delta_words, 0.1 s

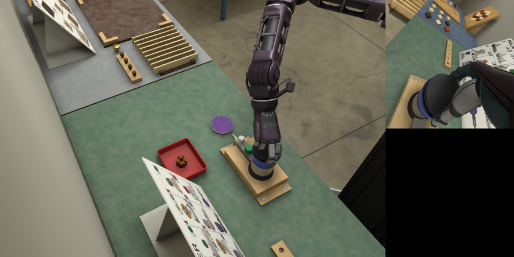R 198 713 510, 0 100 1, 14 1 -99, 71, tips 12 -3 105, 20 81 106, 5 80 105, -8 34 50, -18 33 45. Base. Camera 861, 0 78 63, 100 0 0

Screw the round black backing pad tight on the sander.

R right 1 cw 16 close 15t502515502i499492501m500493500r500500499l500500498 B500500500
